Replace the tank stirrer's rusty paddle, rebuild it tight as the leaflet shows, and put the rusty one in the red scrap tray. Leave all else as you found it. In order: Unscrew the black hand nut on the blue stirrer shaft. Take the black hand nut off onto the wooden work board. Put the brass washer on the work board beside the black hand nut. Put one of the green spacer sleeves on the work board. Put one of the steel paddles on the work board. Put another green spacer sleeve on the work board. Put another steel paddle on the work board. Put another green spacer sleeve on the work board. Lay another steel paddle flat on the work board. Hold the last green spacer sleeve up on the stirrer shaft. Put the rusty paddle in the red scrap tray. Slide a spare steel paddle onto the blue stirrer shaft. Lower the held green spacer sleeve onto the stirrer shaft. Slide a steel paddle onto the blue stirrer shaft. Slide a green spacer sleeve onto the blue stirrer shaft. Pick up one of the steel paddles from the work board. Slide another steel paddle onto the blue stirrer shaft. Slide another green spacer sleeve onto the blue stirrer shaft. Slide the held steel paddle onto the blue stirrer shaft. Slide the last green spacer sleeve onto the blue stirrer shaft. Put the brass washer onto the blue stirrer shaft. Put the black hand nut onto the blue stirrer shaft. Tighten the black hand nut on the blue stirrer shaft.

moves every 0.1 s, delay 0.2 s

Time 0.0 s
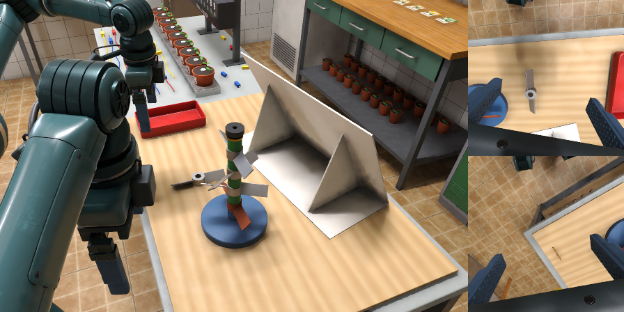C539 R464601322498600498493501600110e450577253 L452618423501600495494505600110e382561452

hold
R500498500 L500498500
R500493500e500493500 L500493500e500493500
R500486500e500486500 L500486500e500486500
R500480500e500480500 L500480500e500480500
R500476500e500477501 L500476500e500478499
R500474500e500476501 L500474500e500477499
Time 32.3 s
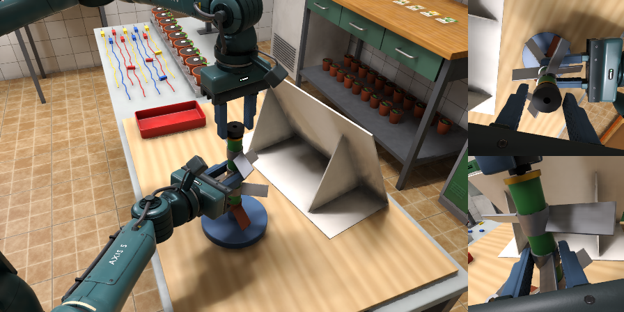C539 R504624386561516578579500438033e447596274 L497603386505600502406505465046e435544424

L500500499500555500500
L500500499500555500500e500501500
L500500499500555500500
L500500500500555500500
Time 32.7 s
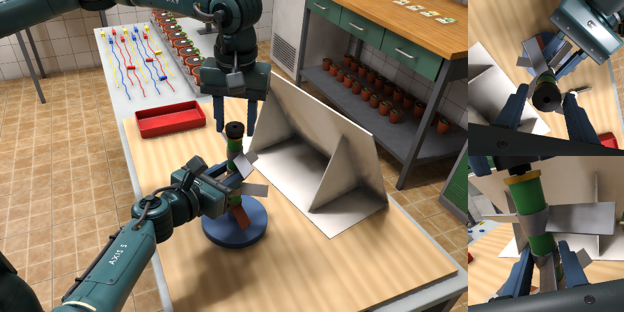C539 R504624386561516578579500438033e447596274 L498603387505600498409505542046e435546425

L500500500500555500500
L500501500500552500500
L500501500500541500500
L501500500501527500500
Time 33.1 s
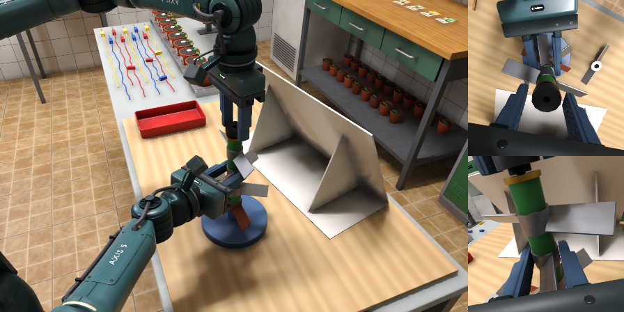C539 R504624386561516578579500438033e447596274 L500603387502600495473505596046e435548425

L501500500501513500500
hold
L500500500
L500500500500500500460
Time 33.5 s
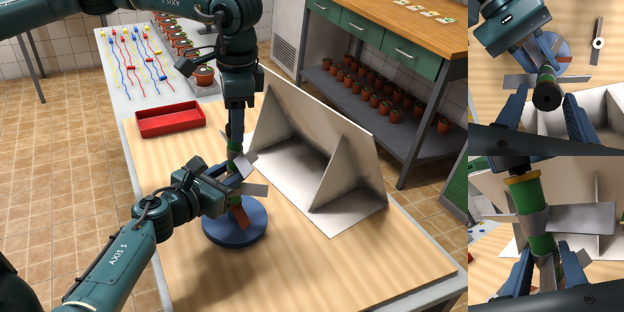C539 R504624386561516578579500438033e447596274 L501603387501600496491504599046e436548425

L500500500500500500460
L500500500500500500460
L500500499499500500465
hold
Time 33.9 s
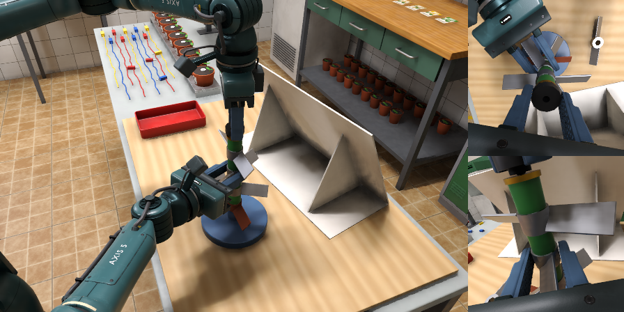C539 R504624386561516578579500438033e447596274 L501603387501600496490504599034e436548425

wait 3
L500500499500489500500
L500500500500477500500e500496499
L500500500499464500500
L500500500500454500500
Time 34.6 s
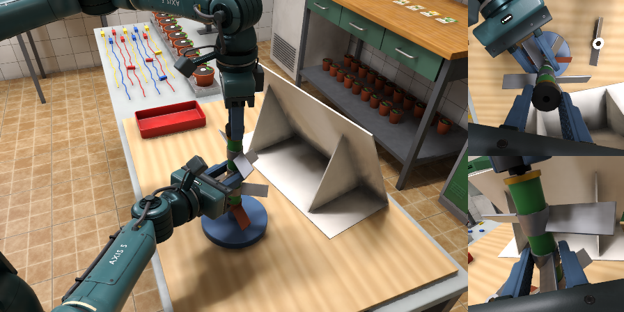C539 R504624386561516578579500438033e447596274 L501603387502600496481504598034e435548425

L500500499500449500500
L500500499499448500500
L500500499499448500500e499494499
L500500499500448500500
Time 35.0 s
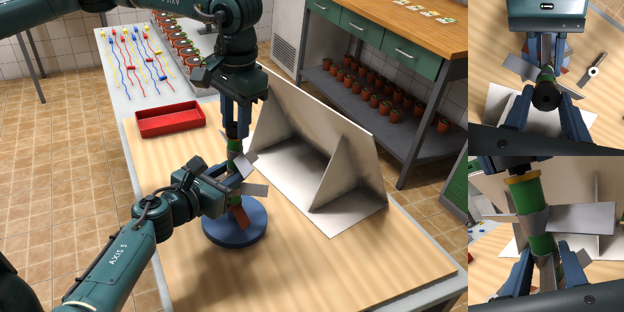C539 R504624386561516578579500438033e447596274 L499603388504600498425505565034e435547425

L500500499500448500500
L500500499500448500500
L501499499500447500500
L501499498500448499500
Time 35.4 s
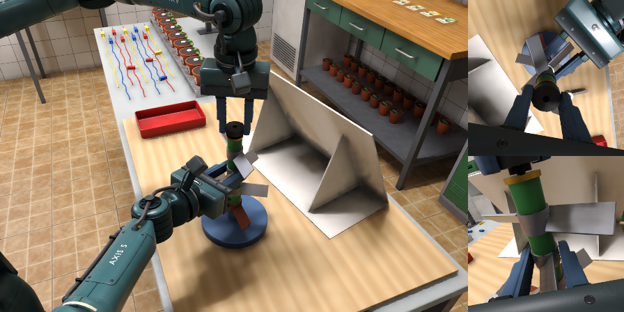C539 R504624386561516578579500438033e448596274 L497603387504600501400505496034e435545424

L502499499500447499500
L502499499500448499500
L501499500500448500500e499493499
L501499500500448500500
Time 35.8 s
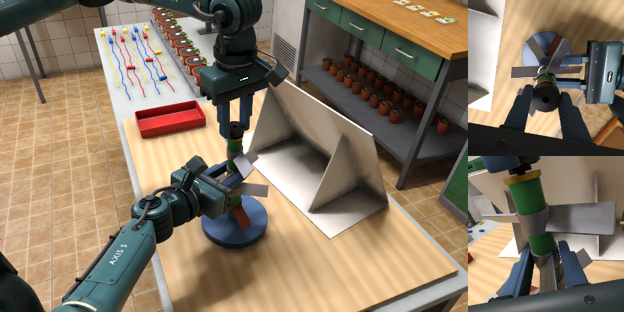C539 R504624386561516578579500438033e448596274 L497603385503600504430505429033e435544424

L501499500500448499500
L501499500500448499500
L501499500500448499500
L501498500500447499500
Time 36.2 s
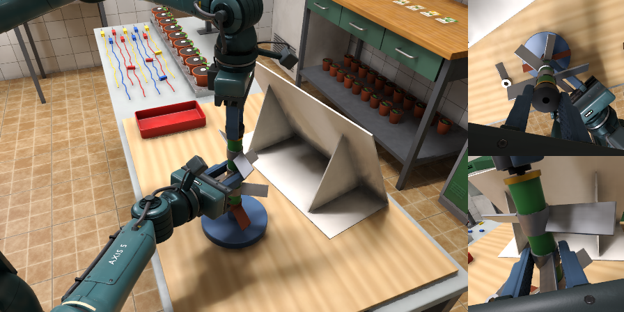C539 R504624386561516578579500438033e447596274 L497603384499600505497505400032e435541423

L501498500500448500500e499492497
L501498499500448500500
L501498499501448499500
L501498499500447500500
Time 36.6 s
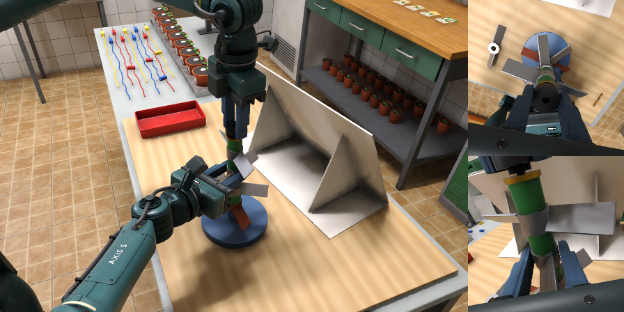C539 R504624386561516578579500438033e447596274 L499603383496600503566505425032e434539423

L501498499500447500500
L501498499500448500500
L501498499500448500500
L501498499500450500500e499491494
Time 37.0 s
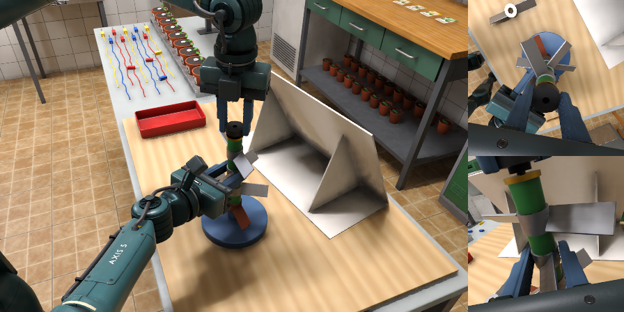C539 R504624386561516578579500438033e447596274 L500603383495600500600505492032e434537422

L501498499500461500500
L501498499500474500500
L501498499500487500500
hold
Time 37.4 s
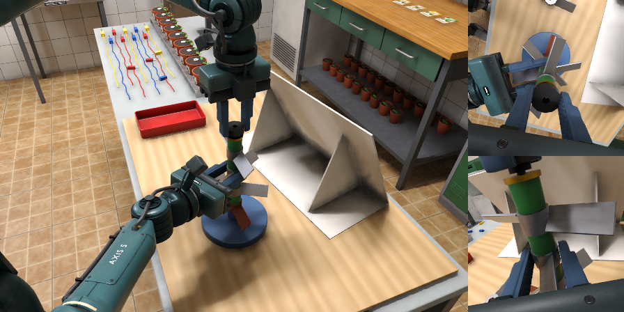C539 R504624386561516578579500438033e448596274 L501603385496600497585505552032e433534421

L501498499500499500500
hold
hold
L501498499500501500514
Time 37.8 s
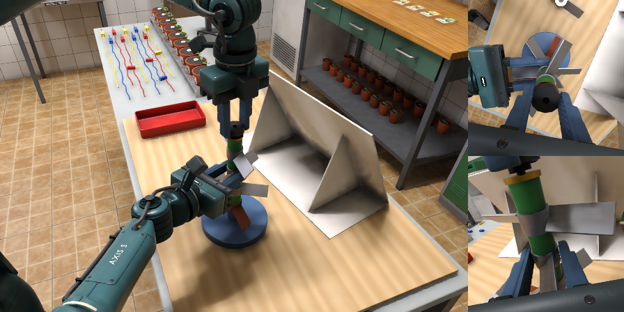C539 R504624386561516578579500438033e448596274 L501603385497600497581505559032e433534421

hold
hold
hold
L500501501500501501500
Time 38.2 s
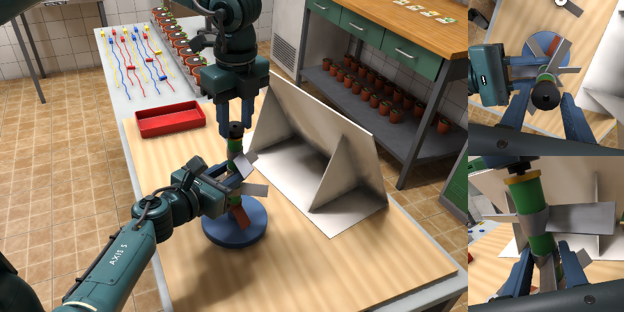C539 R504624386561516578579500438033e448596274 L501602384497600497581504558046e434534420

L500501501500508500500
L500502500500516500500
L500502500500522500500
L500501500500526500500
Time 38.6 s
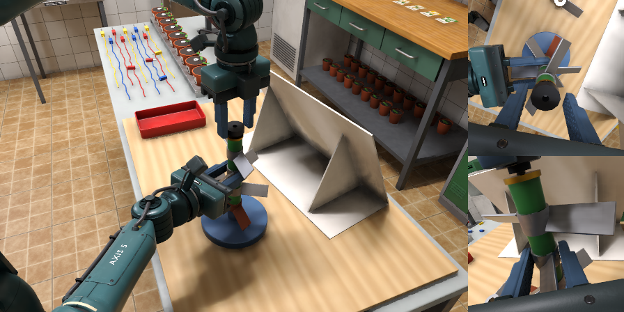C539 R504624386561516578579500438033e448596274 L501603384496600497585505552046e434535421

L500501500500537500500
L500501500500548500500
L500501500500554500500
L500500501500554500500
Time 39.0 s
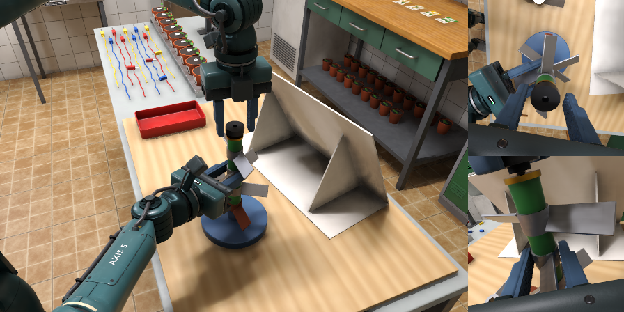C539 R504624386561516578579500438033e448596274 L501603383495600499600505508046e434537422

L500500500500554500500
L500500500500555500500e501502502
L500500500500555500500
L500500500500555500500
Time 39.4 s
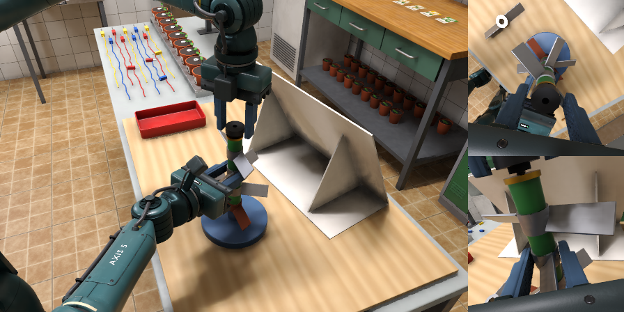C539 R504624386561516578579500439033e447596274 L499603383496600503569505428046e435540423

L500501500500555500500
L500500500500554499500
L500500500500554500500
L500500500500554500500
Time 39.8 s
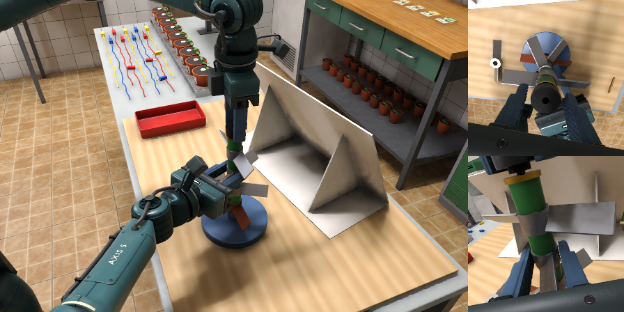C539 R504624386561516578579500438033e447596274 L498603383499600505506505400046e435542424

L500501500500554500500
L500500500500555500500
L501500500500555500500e500501500
L500500500500555500500
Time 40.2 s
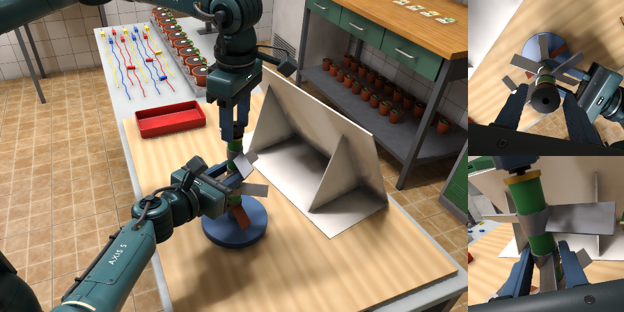C539 R504624386561516578579500438033e447596274 L497603385503600504434505425046e435544424

L500500500500555500500
L500500500500555500500
L500500500500554500500
L500500500500555500500
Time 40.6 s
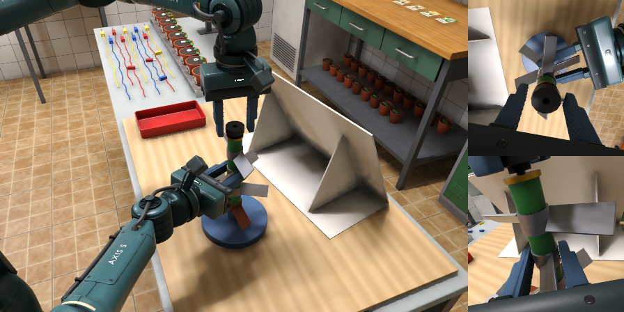C539 R504624386561516578579500438033e447596274 L497603386505600501400505495046e435545425

L500500500500555500500
L500500500500554500500
L500500500500555500500
L500500500500552500500e500500499
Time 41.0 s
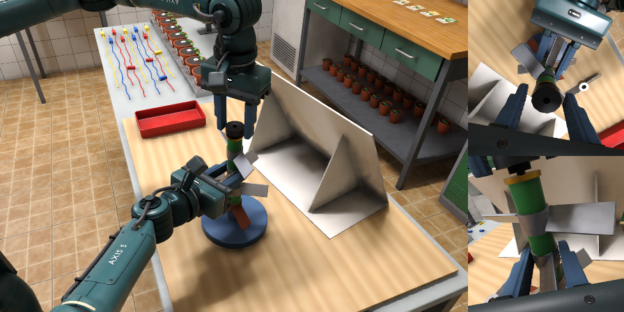C539 R504624386561516578579500438033e447596274 L499603387504600497426505567046e435547425

L500500500500541500500
L500500500500527500500
L500500500500513500500
hold
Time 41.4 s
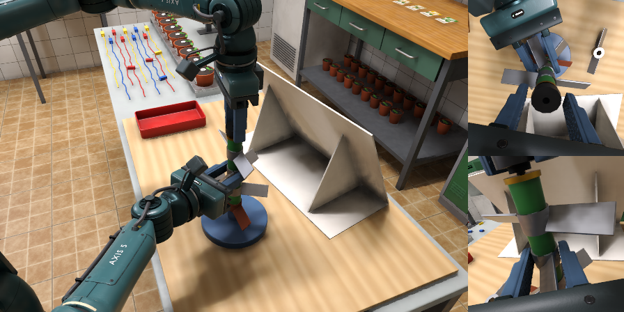C539 R504624386561516578579500438033e448596274 L500603387502600495483505598046e435548425

hold
L500500500500500500460
L500500500500500500460
L500500500500500500460
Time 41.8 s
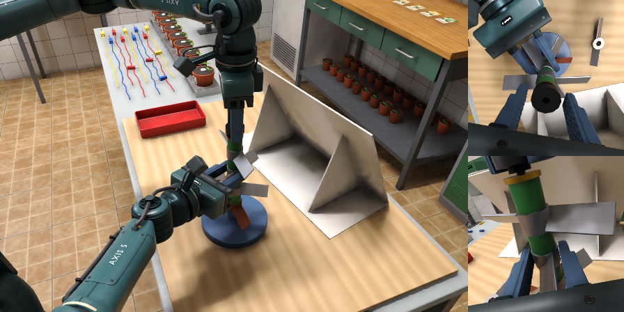C539 R504624386561516578579500438033e448596274 L500603387501600495490505599043e435548425

L501500500500500500465
hold
hold
hold
hold
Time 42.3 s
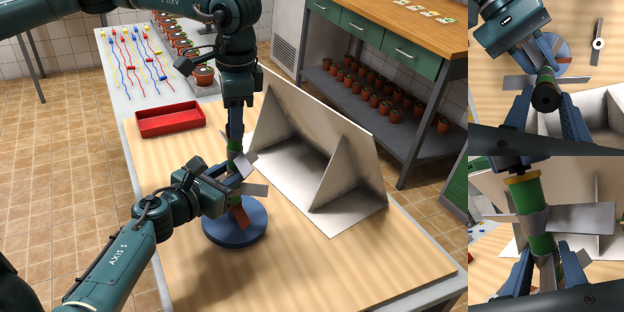C539 R504624386561516578579500438033e448596274 L500603387501600495490505599034e435548425

L500500500500490500500
L500500500500477500500
L500500500500463500500
L501500500500454500500
L501500500500449500500
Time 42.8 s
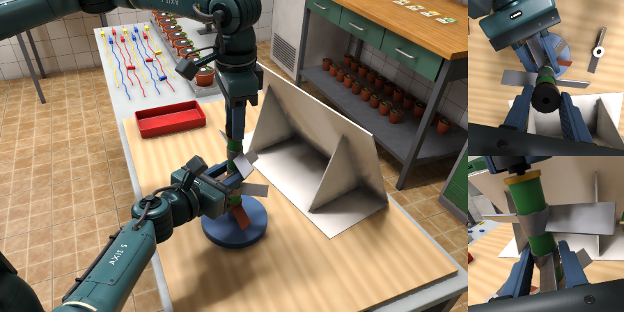C539 R504624386561516578579500438033e448596274 L500603387503600495462505592034e435548425

L501499500500448500500e500494498
L501499500500448500500
L501499500500448500500
L501499500500448500500
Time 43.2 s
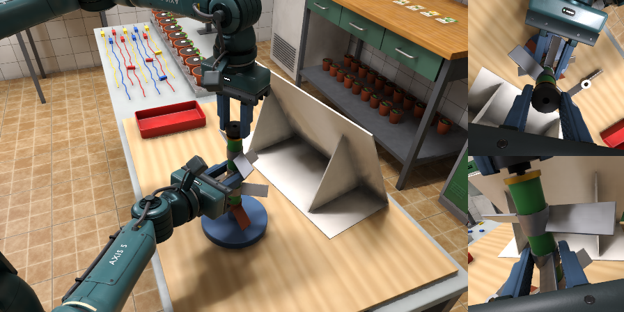C539 R504624386561516578579500438033e448596274 L498603387505600498409505542034e435546425

L501499500500448500500
L501499500500448500500
L501499500500447500500e500494498
L501498500500447500500
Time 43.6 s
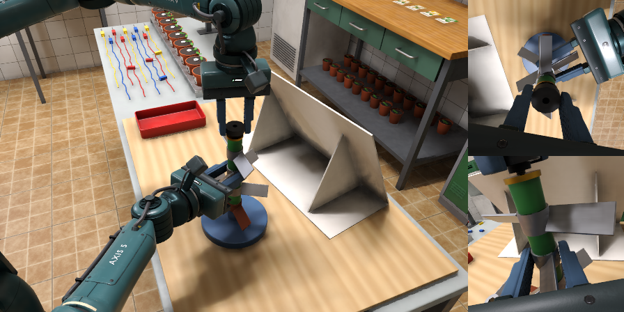C539 R504624386561516578579500438033e448596274 L497603386504600503409505460034e435545424

L501498500500448500500
L501499500500448500500
L500499500500448500500
L500498500500448500500e499493499
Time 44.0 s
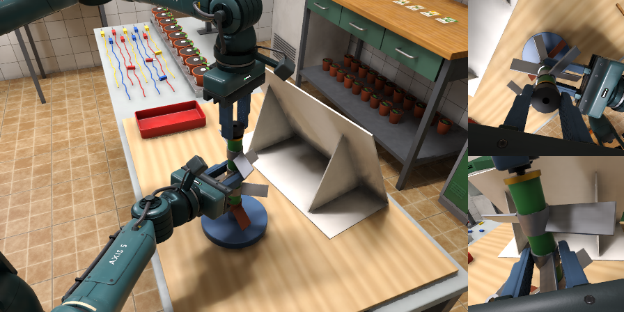C539 R504624386561516578579500438033e447596274 L497603384501600505461505408034e435543424

L500498500500448500500
L500498500500448500500
L500498500500448500500
L500498500500448500500
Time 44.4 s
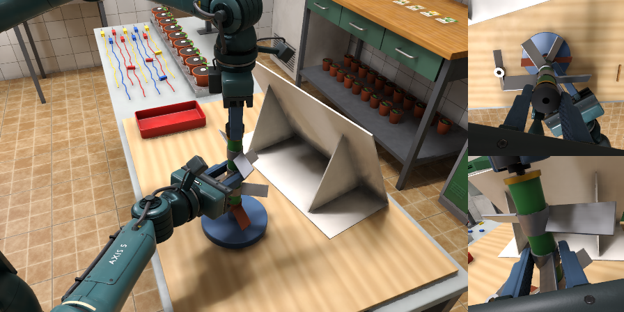C539 R504624386561516578579500439033e447596274 L498603383498600505526505403034e435541423

L500498500500448500500e498492497
L501498500500448499500
L501498500500448500500
L501498500500447500500
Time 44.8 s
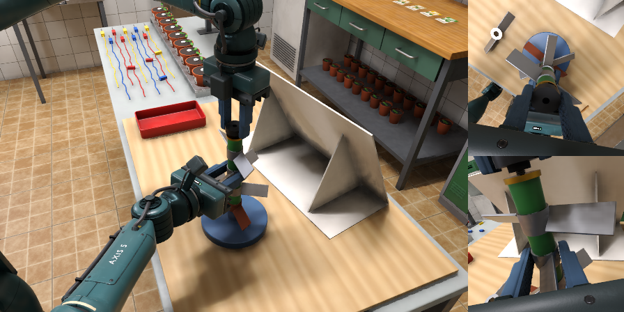C539 R504624386561516578579500438033e447596274 L500603383495600502589505455034e434539422

L501498500500447499500
L501498500500448500500
L501498500500450500500
L501498500500461499500
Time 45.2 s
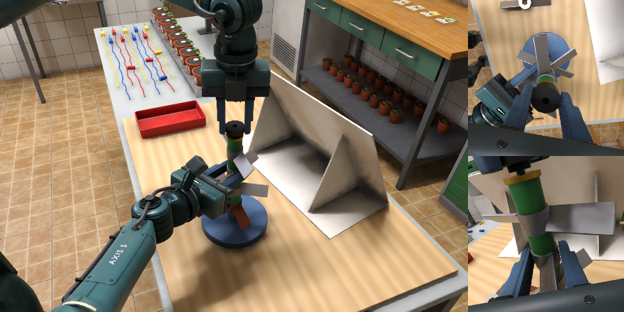C539 R504624386561516578579500438033e447596274 L501603384495600498598505520034e434537422

L501498500500474500500e499492497
L501498500500487500500
hold
hold
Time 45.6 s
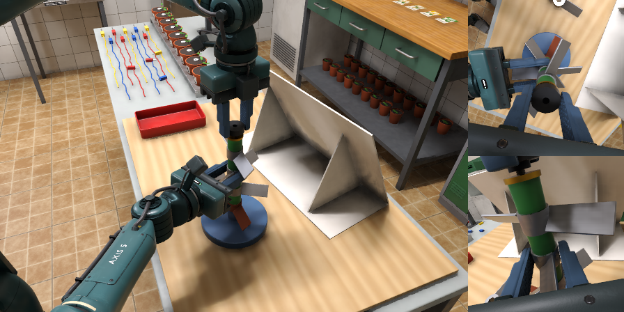C539 R504624386561516578579500438033e447596274 L501603385496600497582505558034e434534421

L501498500500500499514
L501498500500500499512
hold
hold
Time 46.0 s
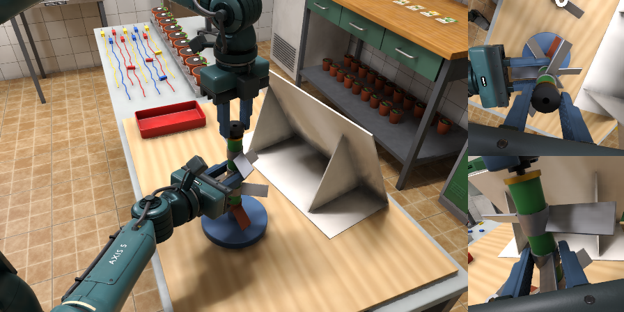C539 R504624386561516578579500438033e447596274 L501603385496600496581505559034e434534421

hold
hold
hold
hold
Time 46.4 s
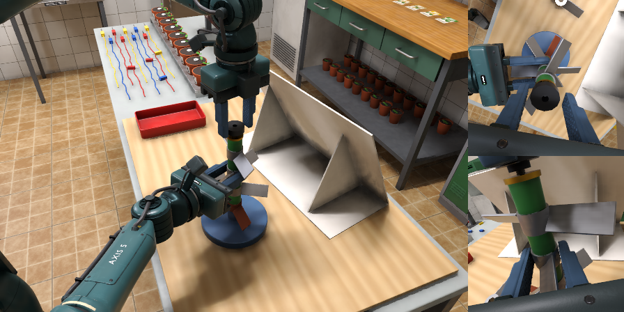C539 R504624386561516578579500438033e447596274 L501602385497600496581505558046e434534421

L500501500500502501500
L500501500500508501500
L499502500500515500500
L499502500500522500500
L500502500500527500500
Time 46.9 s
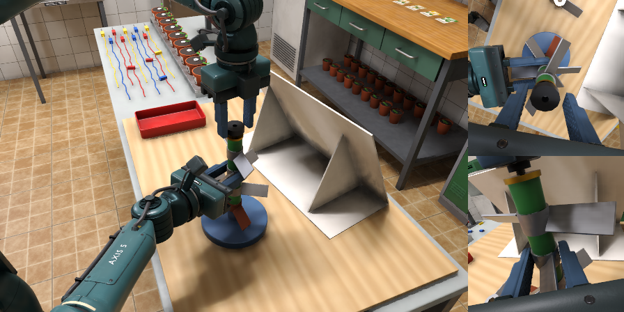C539 R504624386561516578579500438033e447596274 L501603384496600497587505549046e434535421

L501501500500537500500
L500500500500548500500
L500499500500554500500
L500500499500555500500
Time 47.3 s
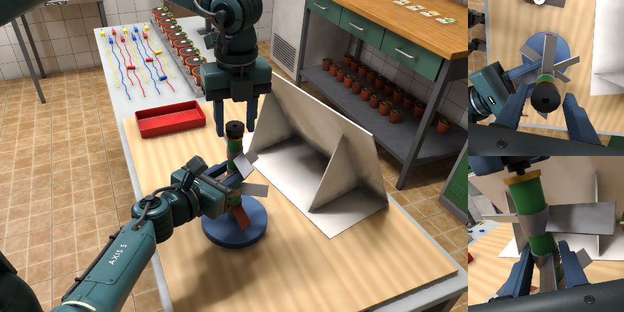C539 R504624386561516578579500438033e447596274 L501603383495600499599505509046e434537422

L501500500500555499500
L501500500500555499500
L500500500500555500500
L500500500500554500500
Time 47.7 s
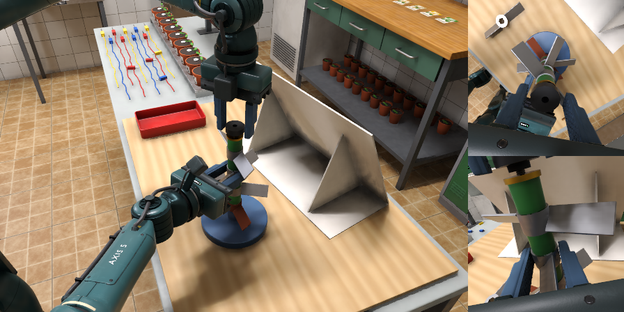C539 R504624386561516578579500438033e447596274 L499603383496600503576505435046e435540423

L500500500500554500500e500502500
L500500500500555500500
L500499500500556500500
L500501500500555500500
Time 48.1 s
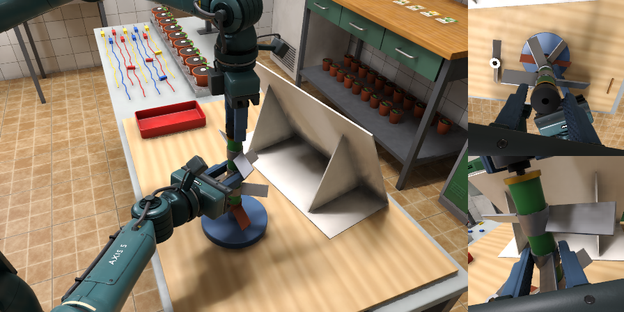C539 R504624386561516578579500438033e447596274 L497603383500600505497505400046e435541423

L500501500500554500500
L500500500500555500500
L500500501500555500500
L500500500500554500500e500501501
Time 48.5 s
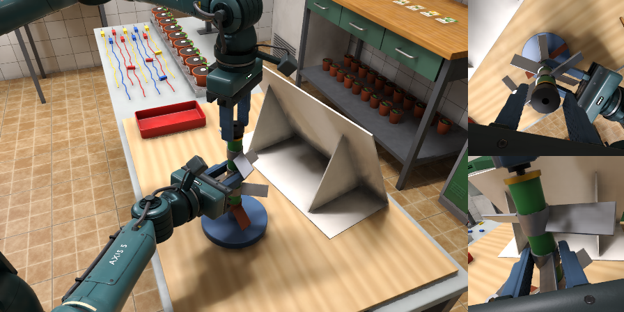C539 R504624386561516578579500438033e447596274 L497603385503600504426505433046e435544424

L500500500500555500500
L501500500500555500500
L500500500500555500500
L501500500500554500500
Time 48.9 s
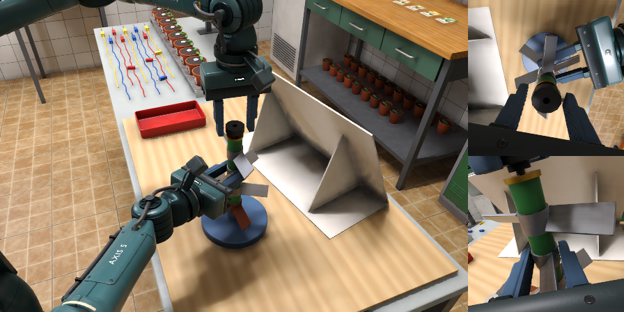C539 R504624386561516578579500438033e447596274 L497603386505600501400505495046e435545424

L500500500500554500500
L500501500500554500500
L500500500500555500500
L500500500500553500500e500500499
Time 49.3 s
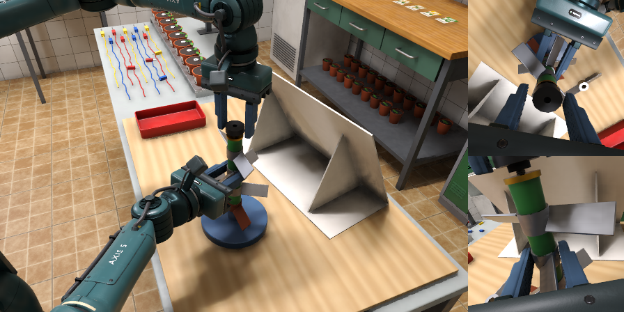C539 R504624386561516578579500438033e447596274 L499603387504600497426505567046e435547425

L501500500500541500500
L501499500500527500500
L500499500500513500500
hold
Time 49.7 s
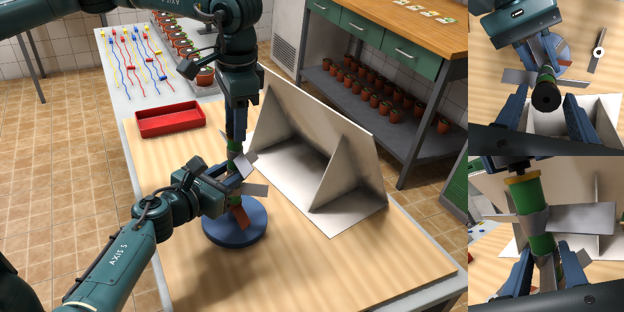C539 R504624386561516578579500438033e448596274 L501603387501600495483505598046e435548425

hold
L500501500500500500460
L500501500500500500460
L500500500500500500460
